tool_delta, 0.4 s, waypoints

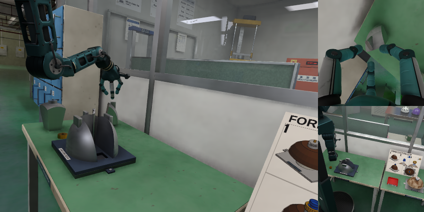R -237 151 1059, 2 91 41, -68 31 -67, 44, tips 0 -30 153, 26 15 152, -26 15 152. Base. Camera 334, 2 18 98, 99 -11 0

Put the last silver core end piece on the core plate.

R486482529444504504501i500500500m499501500 B500500500
